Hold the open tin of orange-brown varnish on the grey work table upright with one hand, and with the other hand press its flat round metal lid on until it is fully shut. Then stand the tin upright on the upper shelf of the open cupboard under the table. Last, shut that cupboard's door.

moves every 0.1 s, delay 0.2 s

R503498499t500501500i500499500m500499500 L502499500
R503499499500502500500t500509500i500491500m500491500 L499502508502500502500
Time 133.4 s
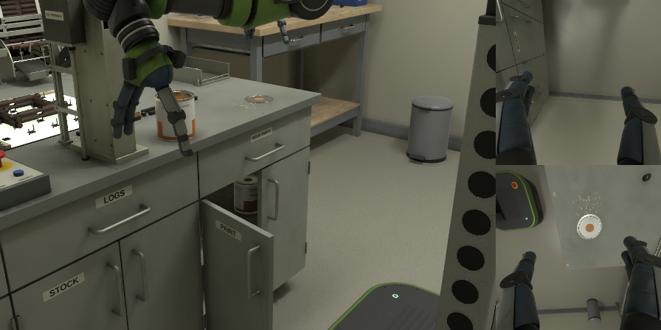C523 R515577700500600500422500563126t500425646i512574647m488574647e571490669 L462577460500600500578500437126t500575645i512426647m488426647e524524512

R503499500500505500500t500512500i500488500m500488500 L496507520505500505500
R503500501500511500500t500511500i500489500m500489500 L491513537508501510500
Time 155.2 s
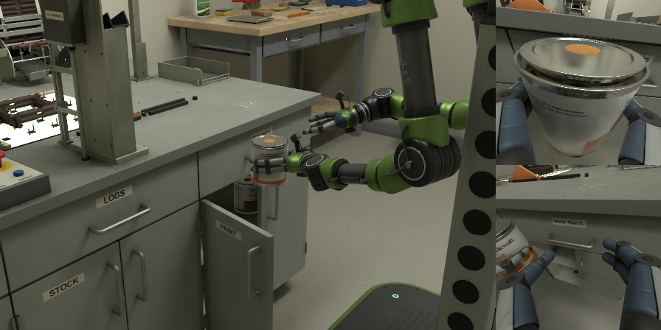C523 R549641664411534530532501595071t500455645i512544647m488544647e664608603 L514654626422517560561500579096t500557646i512445647m488444647e591608513

R501526499e500527500 L501525499e500527499
R500527500e500527500 L501526499e500527499
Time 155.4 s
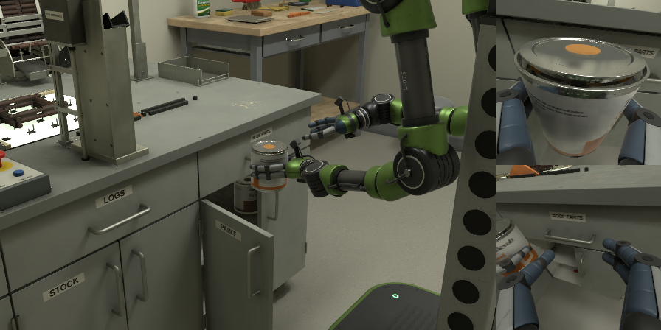C523 R549646664411534530532501595071t500455645i512544647m488544647e664613603 L514658626422517560561500579096t500557646i512445647m488444647e591613513

R500527500e500527500 L501525499e500527499
R500526500e500527500 L501525500e500527499
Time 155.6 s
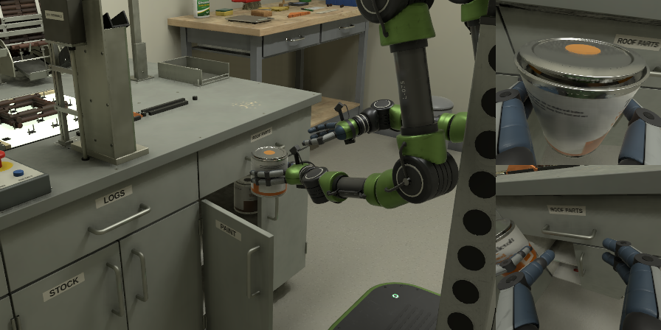C523 R549650664411534530532501595071t500455645i512544647m488544647e664617603 L514663626422517560561500579096t500557646i512445647m488444647e591617514

R501526499e500527500 L501525500e500527499
R501525499e500527500 L501525500e500527499
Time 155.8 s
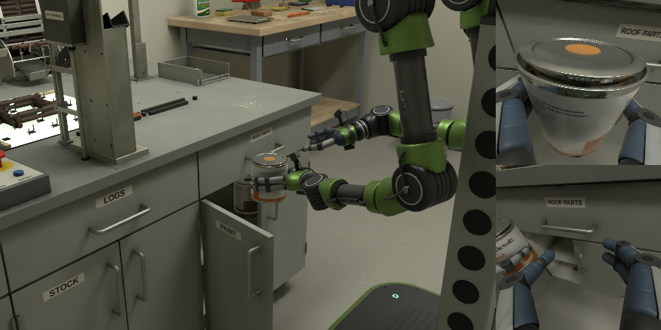C523 R549655664411534530532501595071t500455645i512544647m488544647e664622603 L514667626422517560561500579096t500557646i512445647m488444647e591622513

R501526499e500527500 L501526499e500527499
R501527500e500527500 L501526499e500527499
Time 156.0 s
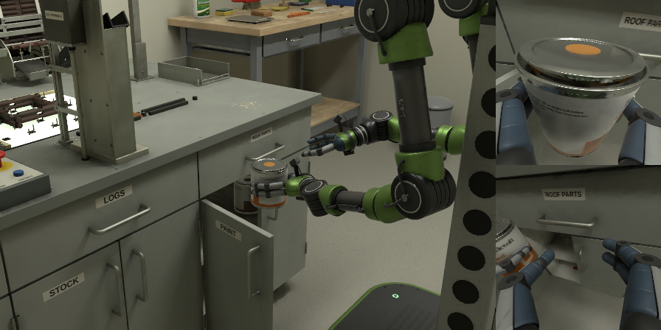C523 R549660664411534530532501595071t500455645i512544647m488544647e664626603 L514672626422517560561500579096t500557646i512445647m488444647e591626513

R501526500e500527500 L501525499e500527499
R501526500e500527500 L501524500e500527499
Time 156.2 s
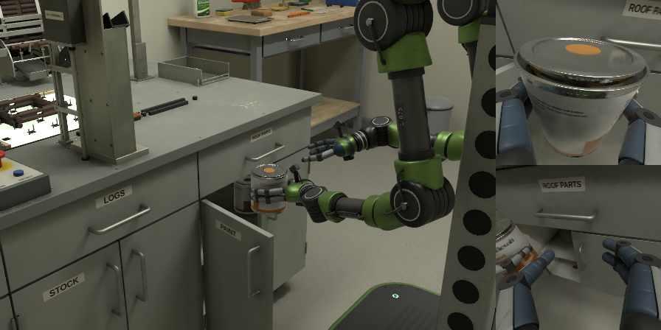C523 R549664664411534530532501595071t500455645i512544647m488544647e664631603 L514676626422517561561500579096t500557646i512445647m488444647e591631513

R500527500e500527500 L501525500e500527499
R501527500e500527500 L501525500e500527499
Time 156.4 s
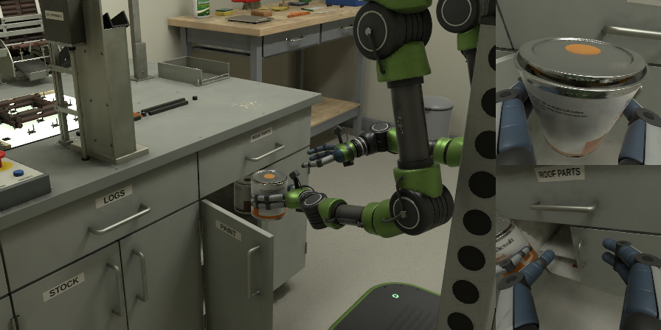C523 R549669664411534530532501595071t500455645i512544647m488544647e664636603 L514681626422517560561500579096t500557646i512445647m488444647e591636513

R500527500e500527500 L501526500e500527499
R501525499e500527500 L501524500e500527499
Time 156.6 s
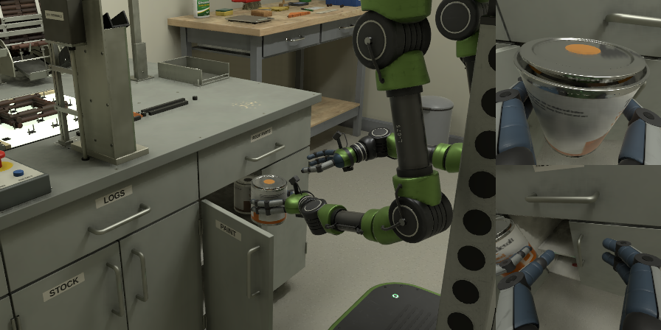C523 R549674664411534530532501595071t500455645i512544647m488544647e664640603 L514686626422517560561500579096t500557646i512445647m488444647e591640513

R501526499e500527500 L501525500e500527499
R501526499e500527500 L501525499e500527499
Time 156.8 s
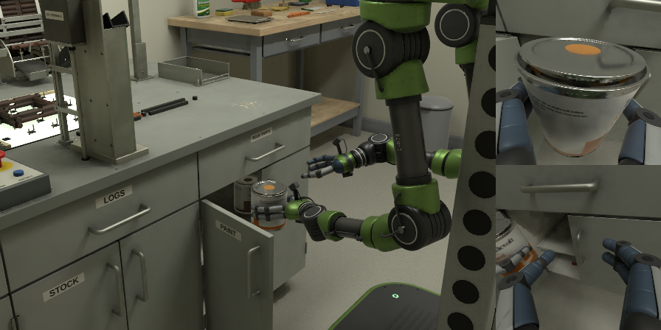C523 R549678664411534530532501595071t500455645i512544647m488544647e664645603 L514690626422517560561500579096t500557646i512445647m488444647e591645513

R500526500e500527500 L501526499e500527499
R500527500e500527500 L501526499e500527499
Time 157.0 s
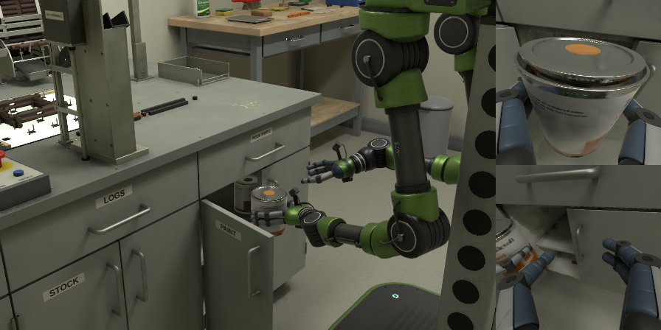C523 R549683664411534530532501595071t500455645i512544647m488544647e664649603 L514695626422517560561500579096t500557646i512445647m488444647e591649513

R500526500e500527500 L501525500e500527499
R501524500e500527500 L501522500e500526498
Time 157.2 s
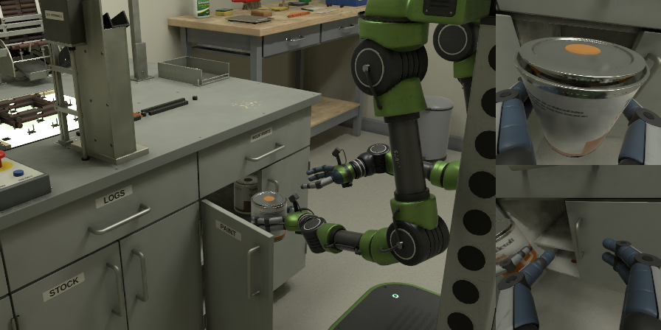C523 R549687664411534530532501595071t500455645i512544647m488544647e664654603 L514699626422517560561500579096t500557646i512445647m488444647e591654513

R501520500e500526499 L501519500e501526497
R501516500e501522499 L501515499e501521497
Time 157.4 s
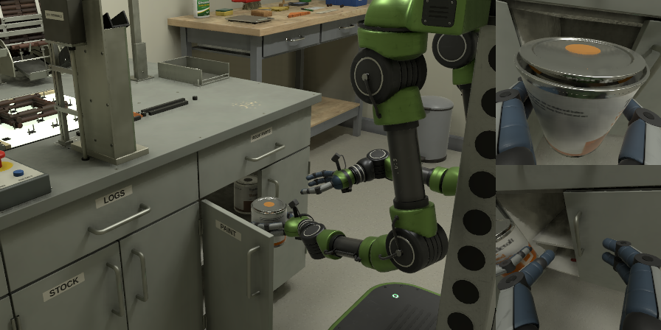C523 R549692664411534530532501595071t500455645i512544647m488544647e664659603 L514704626422517560561500579096t500557646i512445647m488444647e591658513

R501512499e500516500 L501511499e501515499
R500507499e500509500 L501506499e500509500
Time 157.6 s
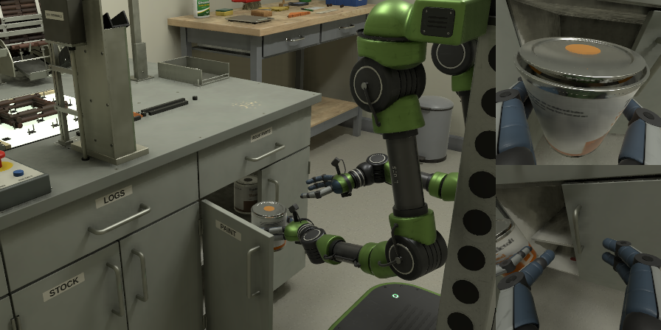C523 R549695664411534530532501595071t500455645i512544647m488544647e664663603 L514707626422517561561500579096t500557646i512445647m488444647e591663513

hold
hold
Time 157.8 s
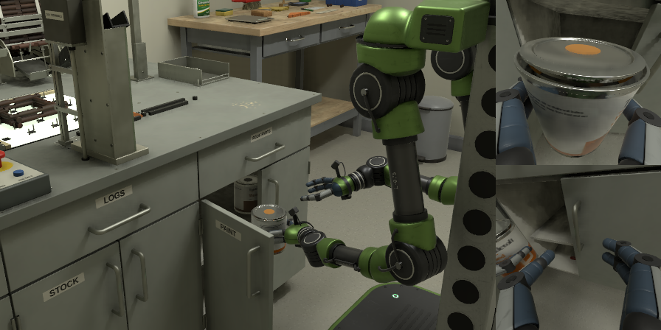C523 R549697664411534530532501595071t500455645i512544647m488544647e664666603 L514709626422517561561500579096t500557646i512445647m488444647e591666513

hold
R501500500 L491504508500499500500
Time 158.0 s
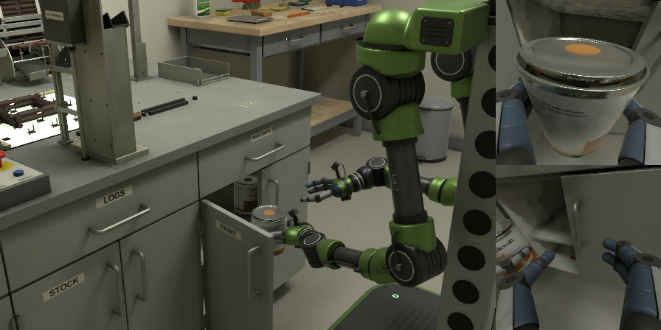C523 R549698664411534530532501595071t500455645i512544647m488544647e664667603 L514710626422517561561500579096t500557646i512445647m488444647e592667513

L481510516
L468515526500498500500
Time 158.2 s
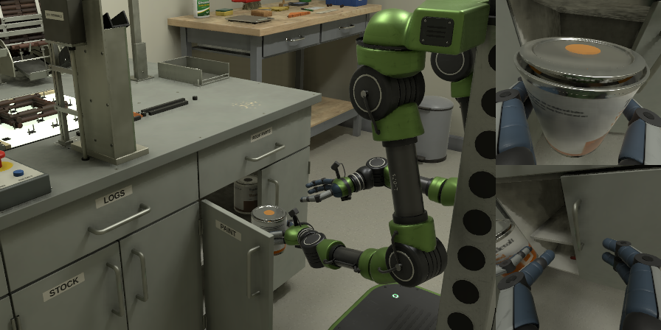C523 R549698664411534530532501595071t500455645i512544647m488544647e664667603 L514710626422517561561500579096t500557646i512445647m488444647e592667513

L460517533
L454516537500498500500
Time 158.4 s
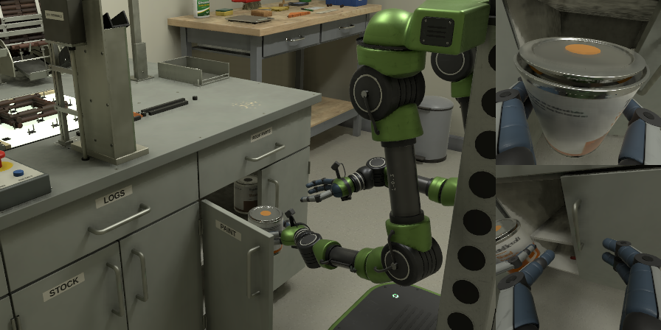C523 R549698664411534530532501595071t500455645i512544647m488544647e664667603 L510712629422517560561500579096t500557646i512445647m488444647e590668516

L452512538
L453507538499498500500
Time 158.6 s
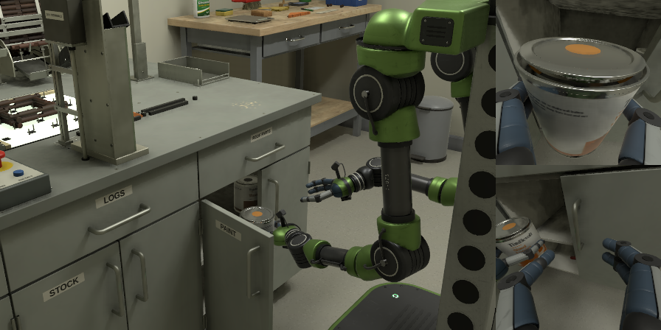C523 R549698664411534530532501595071t500455645i512544647m488544647e664667603 L503715635421517559560500580096t500557646i512445647m488444647e585670523

L453504538499498499500
L454502538
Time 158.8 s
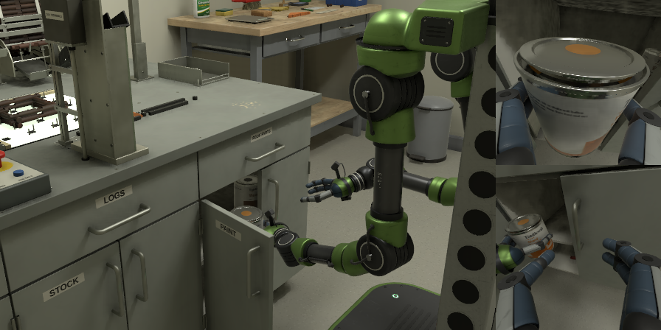C523 R549698664411534530532501595071t500455645i512544647m488544647e664667603 L494718641421517558559500581095t500557646i512445647m488444647e579672532

L453501538500498499500
L454501537
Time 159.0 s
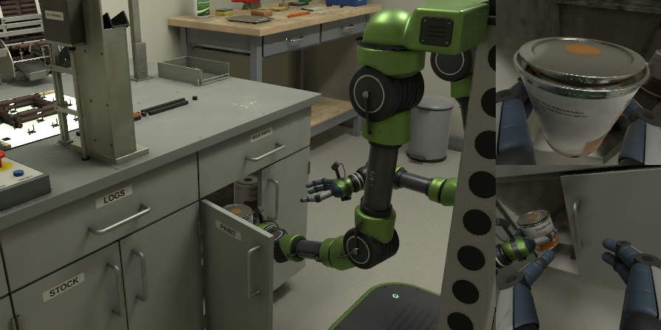C523 R549698664411534530532501595071t500455645i512544647m488544647e664667603 L486719648420517557558500581095t500557646i512445647m488444647e573672540

L454501537500498500500
L456502536
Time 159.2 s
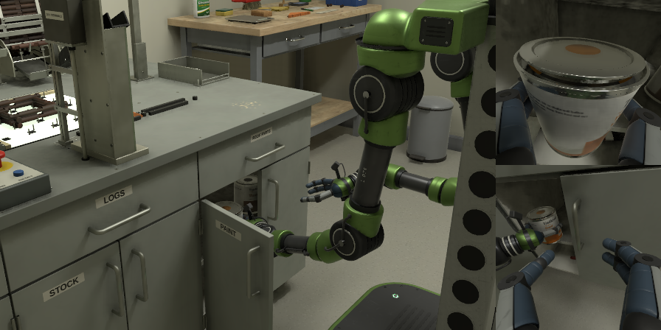C523 R549698664411534530532501595071t500455645i512544647m488544647e664667603 L478719654419517557557500582095t500557646i512445647m488444647e566672548

L460503533
L471507524499499499500
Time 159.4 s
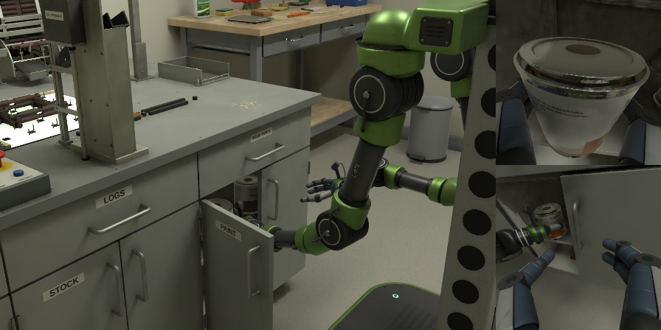C523 R549698664411534530532501595071t500455645i512544647m488544647e664667603 L470720660419517556557500583095t500557646i512445647m488444647e558669556

L483510514
L494512506
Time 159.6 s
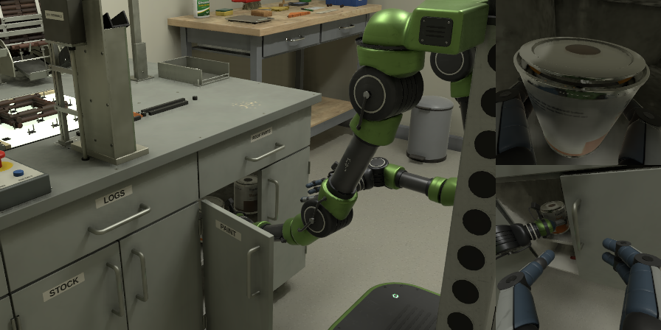C523 R549698664411534530532501595071t500455645i512544647m488544647e664667603 L463721666418517555556500583096t500557646i512445647m488444647e550665565

L498511501
L500507500500500500500
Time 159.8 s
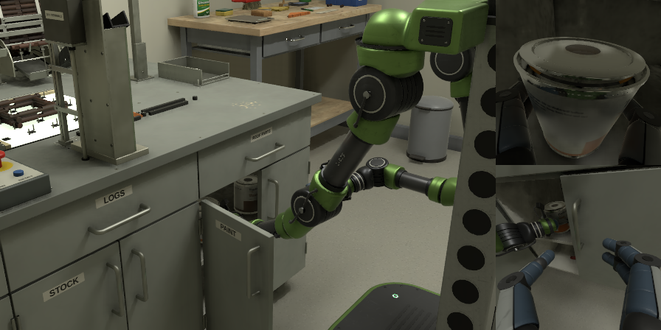C523 R549698664411534530532501595071t500455645i512544647m488544647e665667603 L461723668418517555556500583096t500557646i512445647m488444647e544661571

hold
hold
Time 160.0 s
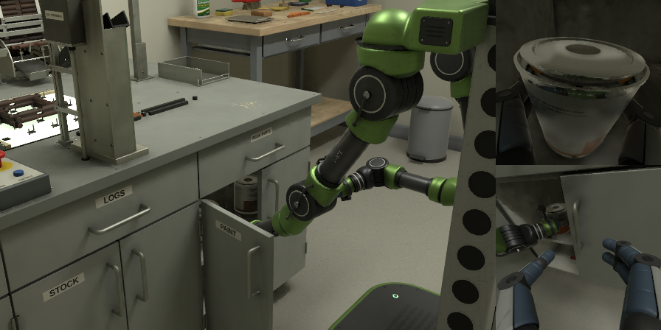C523 R549698664411534530532501595071t500455645i512544647m488544647e665667603 L460725668418517555556500583095t500557646i512445647m488444647e541659575

hold
hold
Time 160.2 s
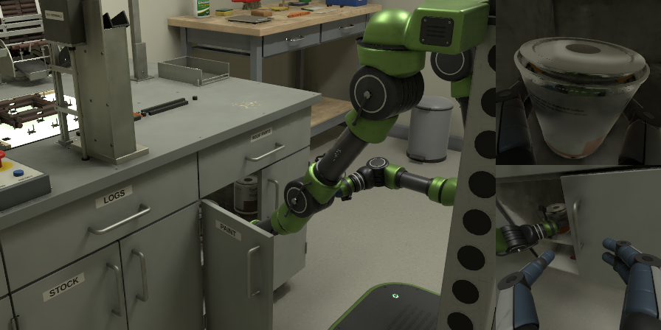C523 R549698664411534530532501595071t500455645i512544647m488544647e665667603 L460725668418517555556500583095t500557646i512445647m488444647e539657576

L500501499t500472500i500523500m500524500
L500499499500500500500t500490501i500508501m500508501
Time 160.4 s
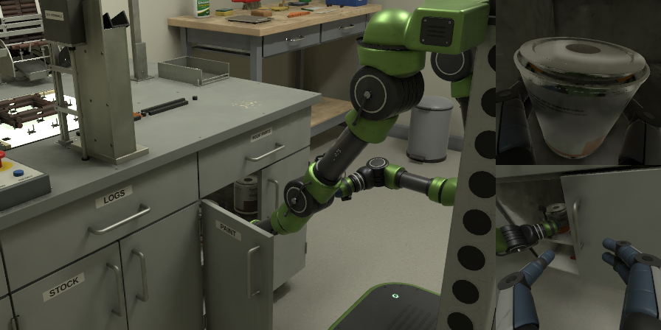C523 R549698664411534530532501595071t500455645i512544647m488544647e664667603 L460725668418517555556500583095t500557646i512445647m488444647e539657576

Lt500501500i500499500m500499500
Lt500502500i500498500m500498500
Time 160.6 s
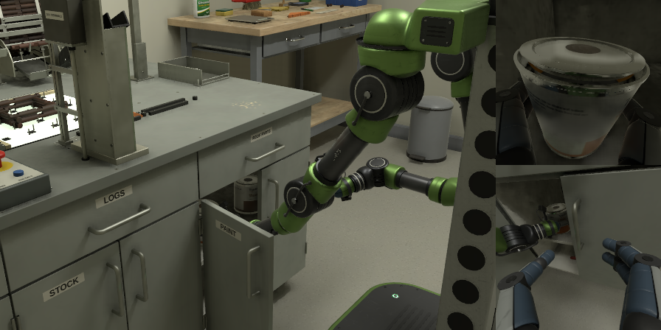C523 R549698664411534530532501595071t500455645i512544647m488544647e664667603 L460725668418517555556500583096t500557646i512444647m488443647e539657576

Lt500503500i500498500m500497500
L502499499t500503500i500497500m500497500
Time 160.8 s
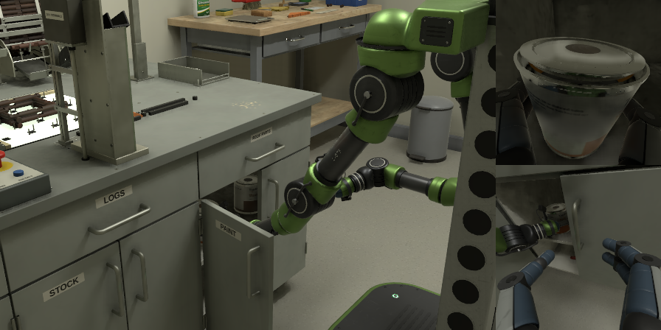C523 R549698664411534530532501595071t500455645i512544647m488544647e664667603 L460725668418517555556501583100t500559645i512443647m488442647e539658576

L510498493t500513500i500487500m500488500
L520497487t500515500i500486500m500488500
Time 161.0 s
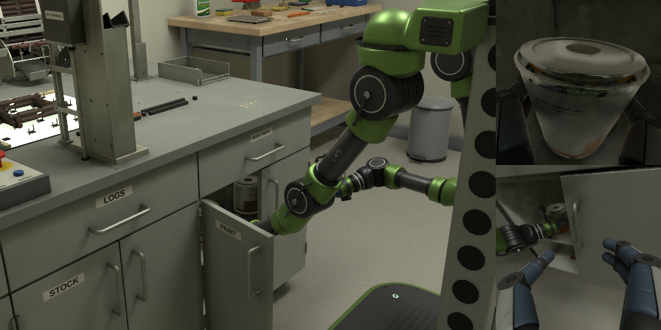C523 R549698664411534530532501595071t500455645i512544647m488544647e664667603 L460725668418517555556500583103t500561645i512442647m488440647e539658576

L532495478t500511500
L539493473
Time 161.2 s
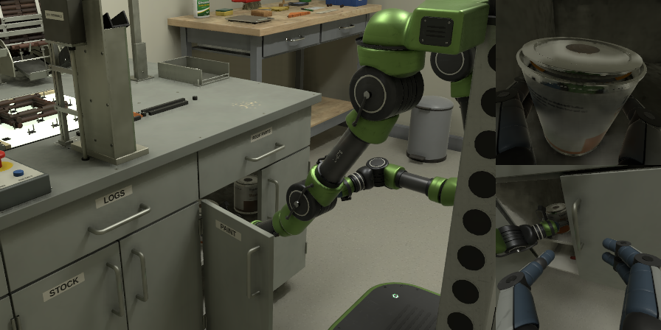C523 R549698664411534530532501595071t500455645i512544647m488544647e664667603 L462725668418517555556500583117t500568646i512434647m488433647e541659575

L543491468t500499500m500499500
L545490465500500499500t500499500
